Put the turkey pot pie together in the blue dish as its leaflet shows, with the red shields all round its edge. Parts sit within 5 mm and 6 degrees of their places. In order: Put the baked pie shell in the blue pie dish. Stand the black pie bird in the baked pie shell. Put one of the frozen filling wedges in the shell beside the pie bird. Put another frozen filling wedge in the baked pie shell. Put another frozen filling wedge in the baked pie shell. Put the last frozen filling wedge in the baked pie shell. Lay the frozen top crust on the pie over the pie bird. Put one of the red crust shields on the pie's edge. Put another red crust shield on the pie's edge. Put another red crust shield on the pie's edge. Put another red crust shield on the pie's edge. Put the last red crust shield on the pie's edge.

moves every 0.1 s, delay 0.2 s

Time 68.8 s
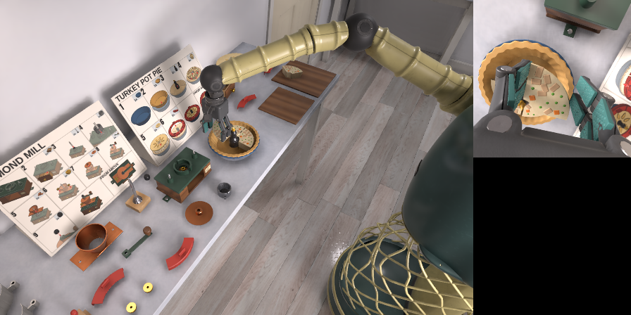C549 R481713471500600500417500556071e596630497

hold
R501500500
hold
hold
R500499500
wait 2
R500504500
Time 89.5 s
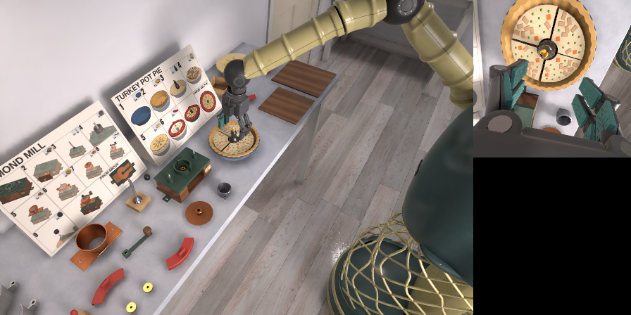C549 R497704470490600500580507440076e611595479

R506493544499501514500
R507494545500502514496
R508495546501502515500e527487527
R509495545502502515496
R509496545503503514500
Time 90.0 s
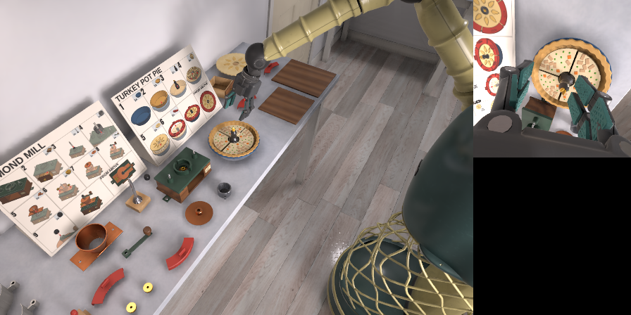C549 R500701494464593499574528439066e626587495

R510498545504503514496
R510499544505503514500
R511500545505504513496
R511501545506505512500
R512502545508505512495
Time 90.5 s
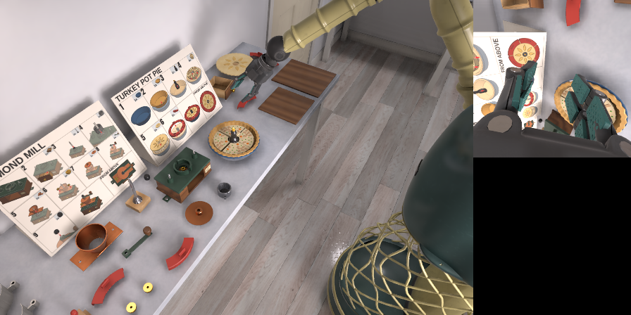C549 R506700519441580508560550437052e636583502

R512503545510505511500
R513504545511505511496
R513507544512506510500e476503463
R513508543513506509496e467509457
R512509542514506508500
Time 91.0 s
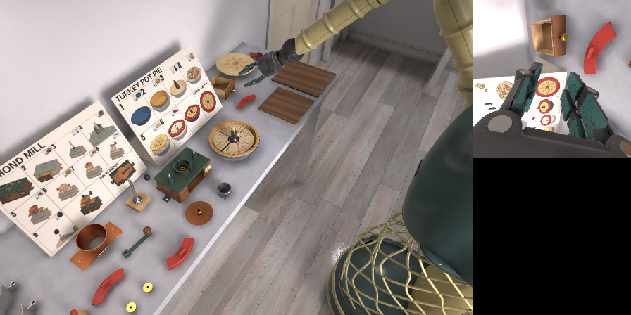C549 R512702544427563526541571443042e632581492

R513510542514506507496
R513511541515506506500e464524474
R512511540516507505496e471525490
R512512538516507504500e477525502
R513514537516506504500e480525510
